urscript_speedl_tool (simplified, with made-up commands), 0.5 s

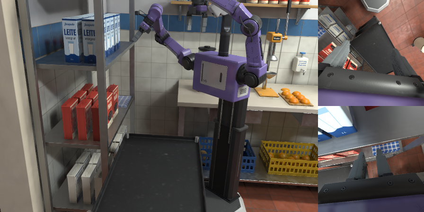R -141 252 1855, -59 80 5, 11 1 99, 27. L 205 158 1643, 0 100 0, 65 0 -76, 94. Camera 1651, 1 35 94, 100 -3 0

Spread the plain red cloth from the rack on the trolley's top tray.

right: speedl(in_tool([0.183, 0.030, 0.132, 0.01, 0.03, -0.01]), a=5)
right: rq_move(183)
left: speedl(in_tool([0.000, 0.000, 0.000, 0.00, 0.00, 0.00]), a=5)
left: rq_move(0)
